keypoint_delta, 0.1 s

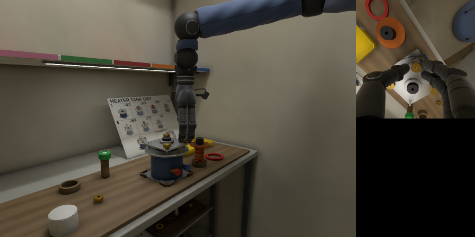R 23 184 723, -1 100 1, 15 1 -99, 27, tips 0 -25 177, 15 24 178, -15 24 178. Base. Camera 344, 0 17 99, 100 -1 0

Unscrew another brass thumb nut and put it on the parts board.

R500500499523499500482499502t500500500i500500500m500500500
